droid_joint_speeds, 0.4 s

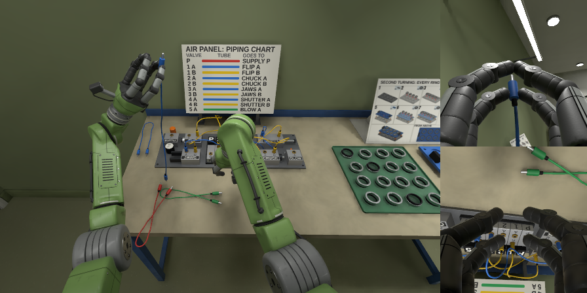R joints -21 -5 72 51 39 -123 -38, 578 -24 159, 34 6 -94, -18 98 0, 21, tips 19 -19 147, 18 18 147, -18 19 146, -18 -19 147. L joints 15 14 42 55 159 -86 32, 617 162 509, 22 -65 73, -92 -38 -6, 0, tips 18 6 146, 18 -6 146, -18 -12 146, -18 13 146. Torso joints 773. Base. Head 0 46. Camera 115 0 741, 70 0 -72, 0 -100 0

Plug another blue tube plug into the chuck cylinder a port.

[-0.01, 0.00, 0.00, 0.00, -0.01, 0.00, 0.01, 0.84, 0.000, 0.000, 0.000, 0.000, 0.000, 0.000, 0.000, 0.000, 0.000, 0.000, 0.000, 0.000, 0.01, 0.00, 0.00, 0.00, 0.01, -0.01, 0.01, 1.00, 0.000, 0.000, 0.000, 0.000, 0.000, 0.000, 0.000, 0.000, 0.000, 0.000, 0.000, 0.000, 0.000, 0.037, -0.235, 0.001, 0.00, 0.00]
